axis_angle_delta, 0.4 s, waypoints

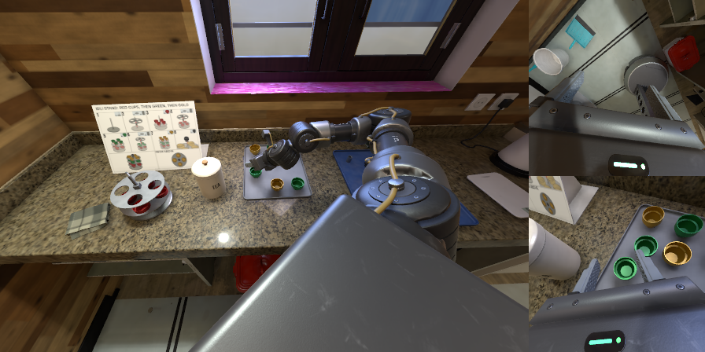R 538 -400 107, 76 -3 -64, -4 -100 0, 64. L 338 459 241, 0 0 -100, 0 -100 0, 110. Base. Head -43 47. Camera 109 -54 603, 50 -47 -73, -68 -73 0

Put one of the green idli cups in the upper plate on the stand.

right position: 0.1 -1.0 -3.2; rotation: 0.00 0.00 -1.00 3.0
base: 0.0 0.0 0.0
head: 0.1 0.1
